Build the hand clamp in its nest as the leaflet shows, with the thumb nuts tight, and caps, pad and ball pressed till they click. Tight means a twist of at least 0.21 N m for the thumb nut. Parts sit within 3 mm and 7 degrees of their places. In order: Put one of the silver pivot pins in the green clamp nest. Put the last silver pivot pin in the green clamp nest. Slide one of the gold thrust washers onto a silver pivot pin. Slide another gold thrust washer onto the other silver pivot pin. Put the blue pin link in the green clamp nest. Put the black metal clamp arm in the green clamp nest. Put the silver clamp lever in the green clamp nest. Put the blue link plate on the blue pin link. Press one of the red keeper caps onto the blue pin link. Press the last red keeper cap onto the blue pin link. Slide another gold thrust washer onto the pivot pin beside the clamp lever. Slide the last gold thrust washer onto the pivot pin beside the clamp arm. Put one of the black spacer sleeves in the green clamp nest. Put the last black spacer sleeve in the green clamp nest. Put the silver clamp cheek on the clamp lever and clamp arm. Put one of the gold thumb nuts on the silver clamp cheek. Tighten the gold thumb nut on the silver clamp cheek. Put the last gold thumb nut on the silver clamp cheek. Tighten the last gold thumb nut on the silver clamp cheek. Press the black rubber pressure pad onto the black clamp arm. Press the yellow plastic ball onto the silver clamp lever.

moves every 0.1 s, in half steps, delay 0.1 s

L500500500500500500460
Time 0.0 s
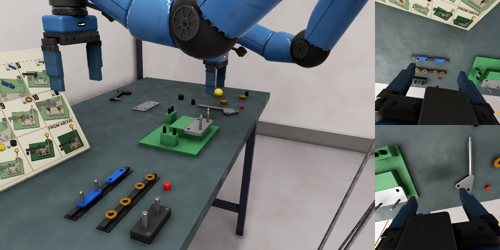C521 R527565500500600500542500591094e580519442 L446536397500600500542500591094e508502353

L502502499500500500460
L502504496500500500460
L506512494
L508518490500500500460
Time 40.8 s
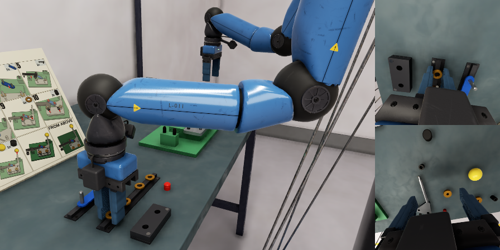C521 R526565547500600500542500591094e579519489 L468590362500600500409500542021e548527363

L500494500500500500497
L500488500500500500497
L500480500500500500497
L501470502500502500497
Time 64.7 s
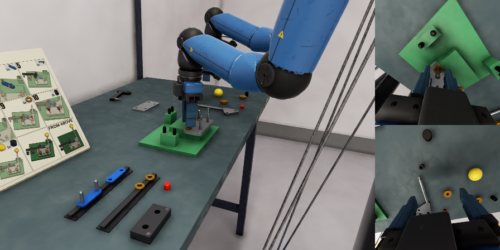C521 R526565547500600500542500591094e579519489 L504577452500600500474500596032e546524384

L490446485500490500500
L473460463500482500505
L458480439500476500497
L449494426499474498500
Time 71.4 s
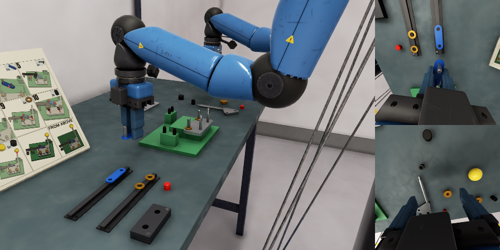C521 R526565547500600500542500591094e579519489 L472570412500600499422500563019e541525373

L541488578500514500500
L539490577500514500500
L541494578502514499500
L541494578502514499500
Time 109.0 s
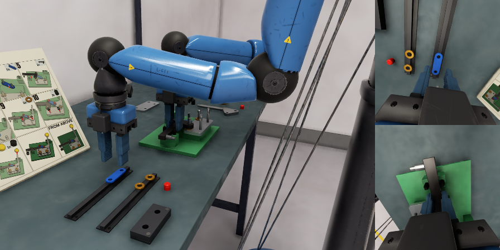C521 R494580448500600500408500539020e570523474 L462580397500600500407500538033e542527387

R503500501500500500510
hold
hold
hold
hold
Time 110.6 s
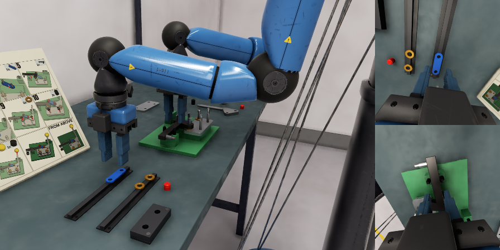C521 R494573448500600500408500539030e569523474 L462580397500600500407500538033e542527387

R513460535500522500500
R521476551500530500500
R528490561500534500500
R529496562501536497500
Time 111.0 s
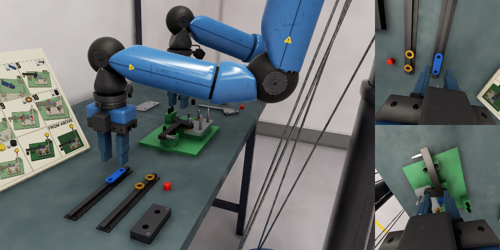C521 R497564455499600500416500554030e572524476 L462580397500600500407500538033e542527387

R530500564501538497500
R529504567500536500500
R530504564500536500500
R532500560502536499500
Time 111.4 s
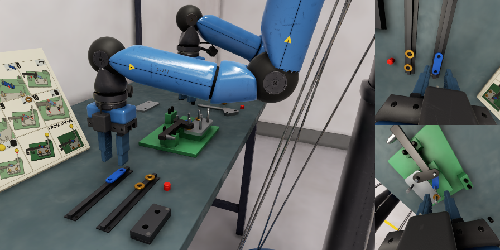C521 R503564469500600499434501575030e580526481 L462580397500600500407500538033e542527387

R533500562502536499500
R533502565502536499500
R531502566502536499500
R529502567501536502500
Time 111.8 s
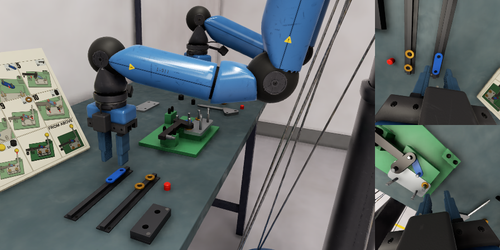C521 R510564483500600499457501590030e587527484 L462580397500600500407500538033e542527387

R529504567501536502500
R529504567502536499500
R530510564502536499500
R532516563500536500500
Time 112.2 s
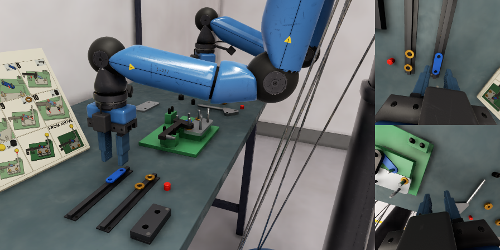C521 R517565498500600500484500599030e593527484 L462580397500600500407500538033e542527387

R534524559500536500500
R535532554502536499500
R534534552502536499500
R530532550502534499500
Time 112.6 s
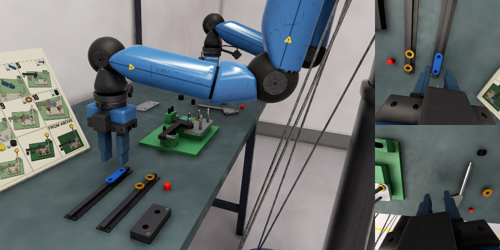C521 R524570511500600499512501599030e597528484 L462580397500600500407500538033e542527387

R527528545502530499500
R525526541500526500500
R522522533501520502500
R520518527502514499500
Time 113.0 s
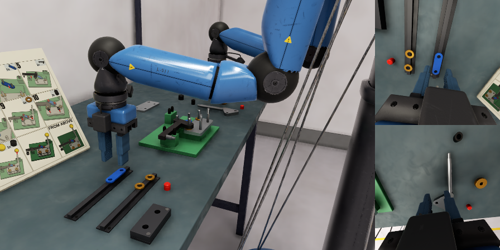C521 R530577522500600499535501594030e599528483 L462580397500600500407500538033e542527387

R515514523502506499500
R510512520
R506510513
R503508508
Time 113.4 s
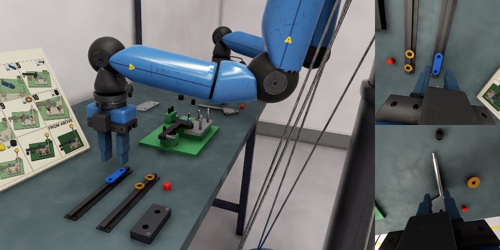C521 R533580527500600500541500591030e599528482 L462580397500600500407500538033e542527387

hold
hold
hold
hold
R501506502
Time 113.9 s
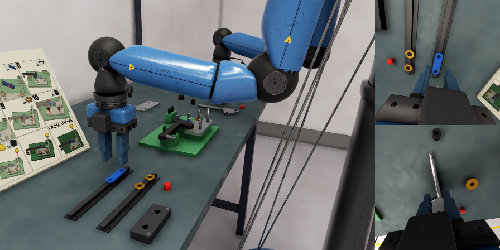C521 R534582528500600500541500591030e599528482 L462580397500600500407500538033e542527387

R501514502
R500518500
R499520498
R500520500
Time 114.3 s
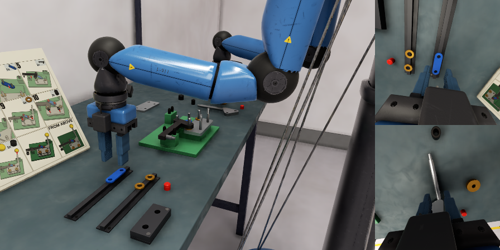C521 R534585528500600500541500591030e599528482 L462580397500600500407500538033e542527387

R498516501
hold
hold
hold
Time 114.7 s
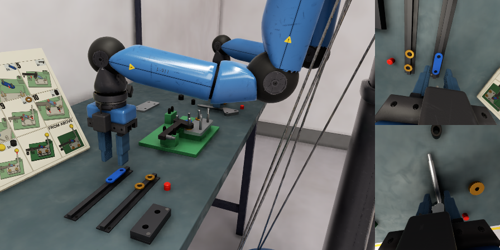C521 R534588528500600500541500591030e599528482 L462580397500600500407500538033e542527387

R500500500
hold
R498500501
hold
R500500500
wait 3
R500504500
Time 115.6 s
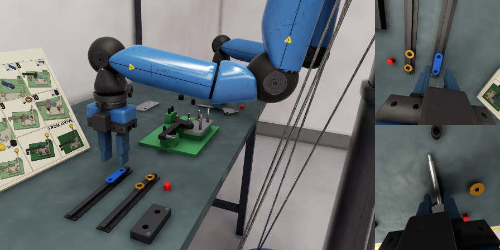C521 R534588528500600500541500591030e599528483 L462580397500600500407500538033e542527387

R501508502
R503508501
R502508499
R502510499
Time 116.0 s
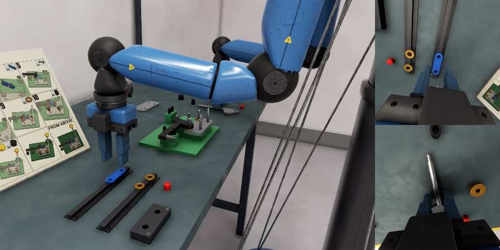C521 R534590528500600500541500591030e599528483 L462580397500600500407500538033e542527387

R500510500
R500508500
R501508502
R503506501
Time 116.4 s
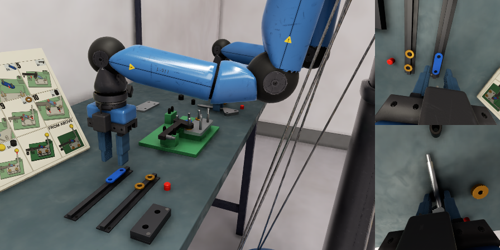C521 R534592528500600500541500591030e599528483 L462580397500600500407500538033e542527387

hold
R500500500
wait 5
R502500499500500500470
hold
hold
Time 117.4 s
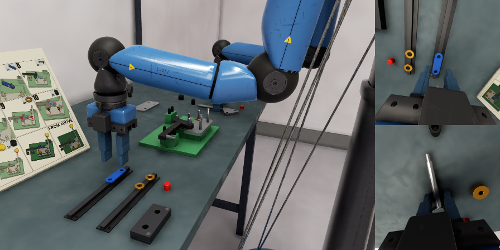C521 R534592528500600500541500591030e599528482 L462580397500600500407500538033e542527387

hold
hold
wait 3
R500496500
R500492500
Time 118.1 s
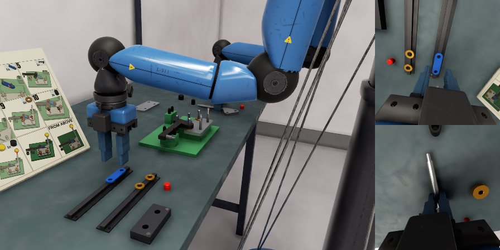C521 R534592528500600500541500591011e599528482 L462580397500600500407500538033e542527387

R500482500
R500472500
R499462498
R497452495
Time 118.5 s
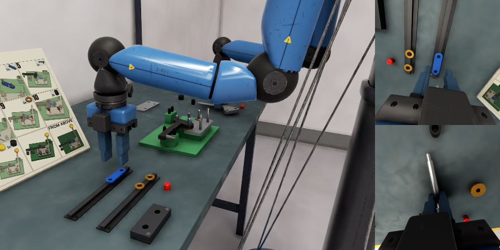C521 R534589529500600500541500591011e599528482 L462580397500600500407500538033e542527387

R484450487
R471454478
R463464469
R458470465
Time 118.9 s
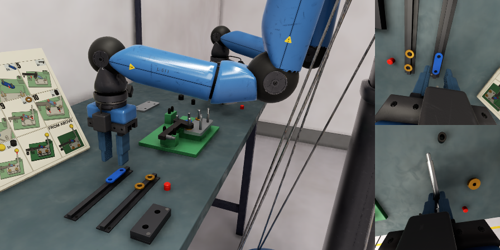C521 R531579526500600500541500591011e598528483 L462580397500600500407500538033e542527387

R455476465
R453480464498498501500
R453480464
R455478460
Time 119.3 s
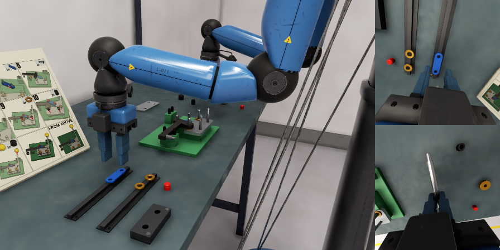C521 R521574518500600500540500592011e593527485 L462580397500600500407500538033e542527387

R454476459
R452478460
R454478459499498498500
R455478457
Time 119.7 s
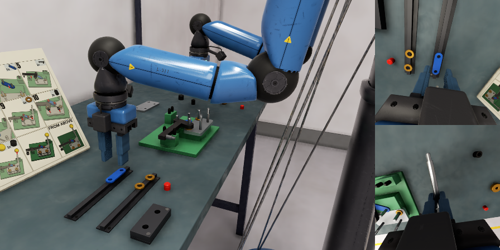C521 R511569509500600500540500592011e586527487 L462580397500600500407500538033e542527387

R458484454
R463490448
R468492444
R473494444
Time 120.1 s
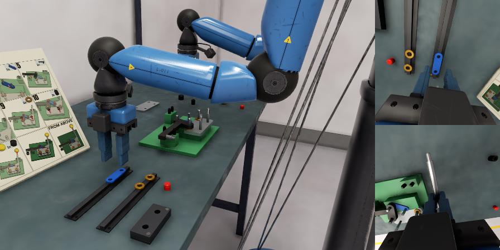C521 R501567499500600500539500592011e578525487 L462580397500600500407500538033e542527387

R479498449
R484498458
R487498465
R490498473
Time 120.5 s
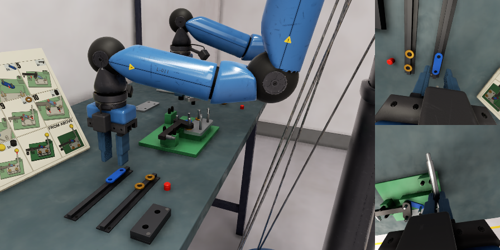C521 R497566488500600500539500592011e574525484 L462580397500600500407500538033e542527387

R494496483
R496496491
hold
hold
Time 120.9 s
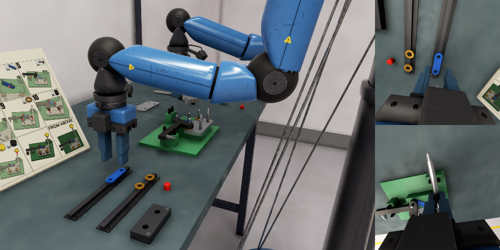C521 R494566483500600500539500592011e573524483 L462580397500600500407500538033e542527387

hold
R502500499500498500500
R505504497
R508506495
R507508493
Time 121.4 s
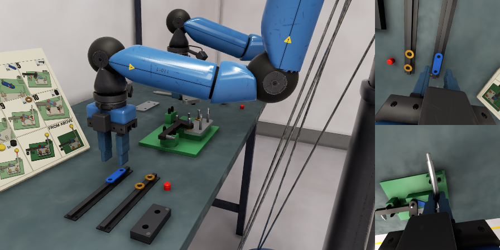C521 R495567483500600500538500592011e573524483 L462580397500600500407500538033e542527387

R507510493499498498500
R508512495
R508514497498498501500
R506514498498498501500
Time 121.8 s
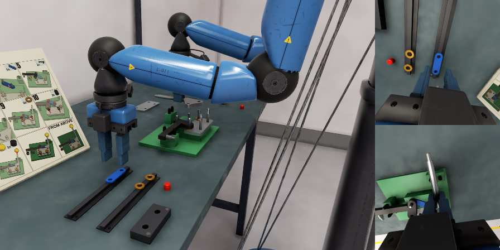C521 R496570481501600500537500593011e575525483 L462580397500600500407500538033e542527387

R502508499
R500504500
hold
hold
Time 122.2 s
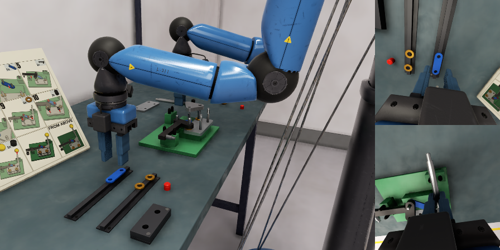C521 R497572481500600500537500593011e576525483 L462580397500600500407500538033e542527387

hold
R499498498
R497500499
R497500499
R498502501
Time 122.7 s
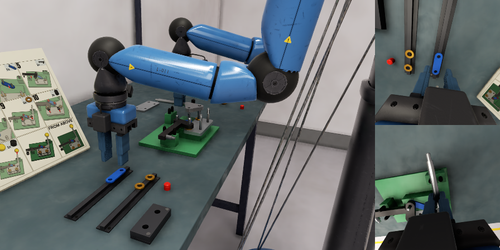C521 R496573481500600500537500593011e576525483 L462580397500600500407500538033e542527387

R500502500
R503500501
R504500499
hold
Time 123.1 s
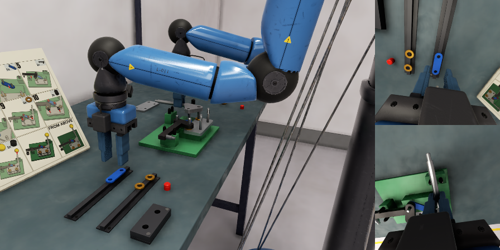C521 R496574481500600500537500593011e576525483 L462580397500600500407500538033e542527387

R502500499
R502502499
R502502499
R500502500
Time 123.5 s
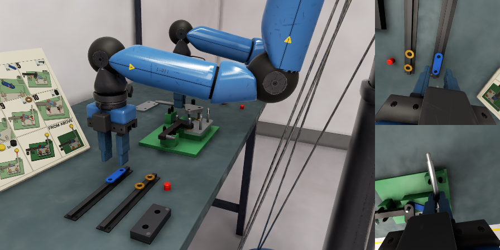C521 R497574481500600499537500593011e576525483 L462580397500600500407500538033e542527387

R500502500
R500502500
R502502499
R502504499
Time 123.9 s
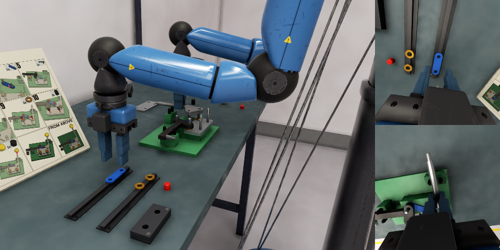C521 R497575481500600500537500593011e576525483 L462580397500600500407500538033e542527387

R502504499
R500504500
R500506500
R500506500
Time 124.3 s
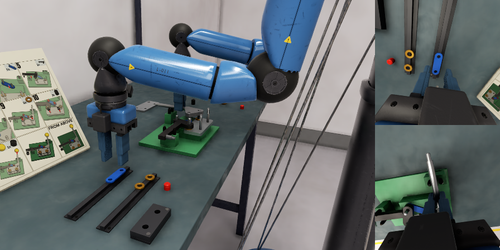C521 R497577481500600500537500593011e576525483 L462580397500600500407500538033e542527387

R500504500
R500502500
R499504498
R499504498
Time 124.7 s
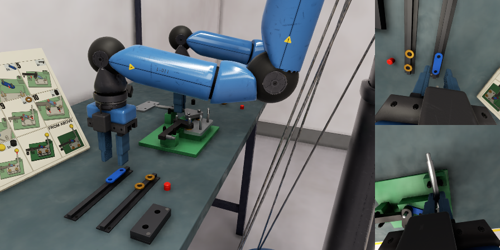C521 R497578481500600500537500593011e576525483 L462580397500600500407500538033e542527387

R499504498
R502504499
R502504499
R502504499
